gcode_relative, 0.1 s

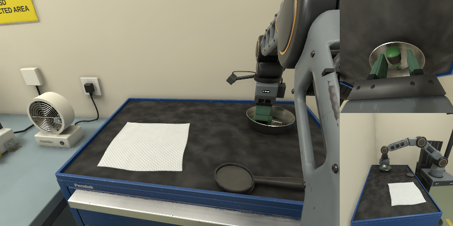R 28 -581 40, 0 1 -100, -19 -98 -1, 47. Camera 163 5 343, 23 -86 -46, -97 -22 -8

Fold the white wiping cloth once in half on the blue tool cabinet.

G91 G1 X7.9 Y4.7 Z12.6 A0.0 B0.0 C-1.3 S33.9
